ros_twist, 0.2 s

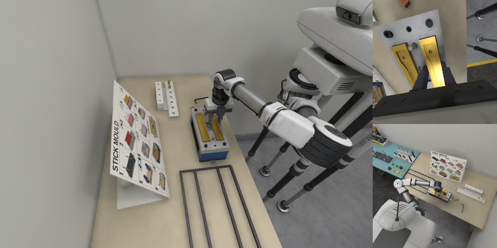R 556 -31 967, 0 1 -100, -100 1 0, 32. Base. Camera 813 497 1564, -16 -65 -74, -98 18 5

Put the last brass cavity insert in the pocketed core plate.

twist: {linear: {x: 0.000, y: 0.003, z: -0.003}, angular: {x: -0.02, y: 0.01, z: 0.00}}
gripper: {position: 0.047}
cmd_vel: {linear: {x: 0.000, y: 0.000}, angular: {z: 0.00}}
